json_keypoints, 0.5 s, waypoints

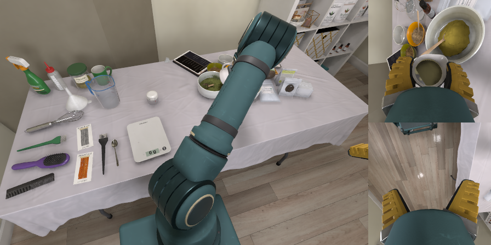R 458 78 377, 0 0 -100, 0 100 0, 87. L 507 706 173, 33 51 -79, -3 -83 -55, 59. Camera 32 71 752, 17 57 -80, 96 -29 0
{"right": {"points": [458.5, 78.1, 496.9, 458.5, 24.5, 376.9, 458.5, 131.5, 376.8]}, "left": {"points": [467.2, 644.1, 267.4, 506.1, 673.1, 150.9, 508.6, 738.5, 194.5]}}

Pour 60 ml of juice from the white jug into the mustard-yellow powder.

{"right": {"points": [458.3, 77.8, 496.9, 458.3, 24.3, 376.9, 458.3, 131.3, 377.0]}, "left": {"points": [482.0, 633.7, 262.6, 513.5, 673.3, 148.5, 518.2, 728.4, 189.7]}}
